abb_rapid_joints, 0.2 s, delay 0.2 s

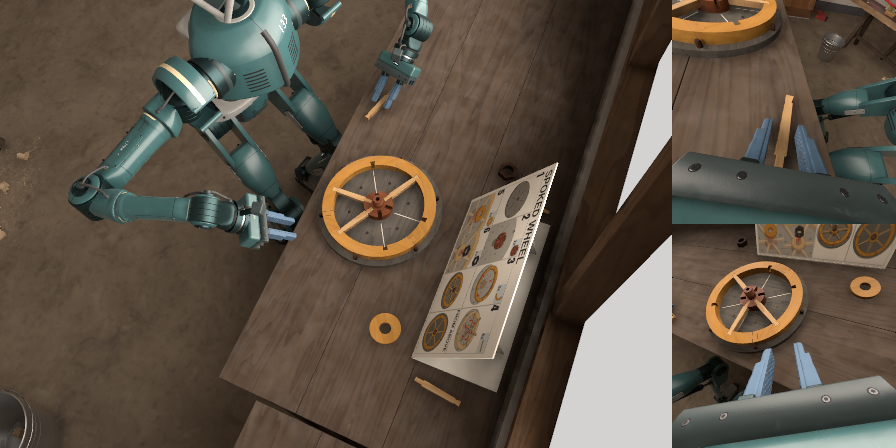R joints 77 86 -66 117 -70 58 -23, 447 -289 934, 45 54 -71, 77 -64 0, 28. L joints 105 83 -124 130 -54 43 -67, 319 174 818, 2 -77 -64, -100 -3 0, 32. Torso joints 255. Base. Camera 1000 -524 2081, -37 24 -90, 73 67 -12
T_ROB_R: MoveAbsJ [76.7,85.9,-66.0,116.7,-69.8,58.1,-22.8], vmax, fine, tool0;
T_ROB_R: g_MoveTo 27.6;
T_ROB_L: MoveAbsJ [105.4,82.7,-123.6,129.7,-53.5,43.0,-67.0], vmax, fine, tool0;
T_ROB_L: g_MoveTo 31.6;
Set_torso [255.0];
Set_base [0.0,0.0,0.0];

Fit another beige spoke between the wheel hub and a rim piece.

T_ROB_L: MoveAbsJ [105.2,82.7,-123.7,129.7,-53.6,42.9,-67.1], vmax, fine, tool0;
T_ROB_L: g_MoveTo 0.0;
Set_base [0.0,-0.2,0.0];
